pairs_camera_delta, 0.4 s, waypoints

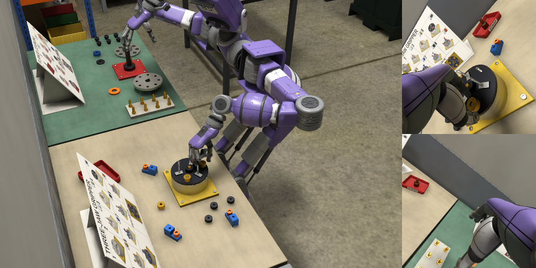R -246 -367 1834, 2 77 64, -90 29 -32, 96, tips 15 -12 123, 21 106 124, 4 106 125, -13 107 122. L 5 97 1631, 14 88 45, 89 -31 34, 20, tips 15 -23 124, 15 -71 126, 6 -44 74, -10 -41 66. Base. Camera 1211, -2 -77 -64

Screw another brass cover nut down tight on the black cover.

R: position x=+0 y=+0 z=+0 | L: position x=-2 y=+1 z=-1 rotation rx=-1.4 ry=-40.2 rz=-33.3 grip=+1 thumb thumb_x=+0 thumb_y=+1 thumb_z=+0 index index_x=+0 index_y=+0 index_z=+0 middle middle_x=+0 middle_y=+0 middle_z=-1 ring ring_x=+0 ring_y=+0 ring_z=+0 | base forward=+0 left=+0 turn_left=+0.0
